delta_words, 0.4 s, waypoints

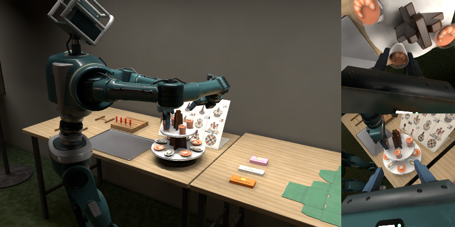R 133 434 1376, -33 65 69, 90 0 43, 75. L -21 587 1546, 0 100 0, 34 0 -94, 41. Base. Camera 1543, 0 32 95, 100 0 0

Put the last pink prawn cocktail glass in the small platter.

R right 0 L down 2 close 3 B500500500
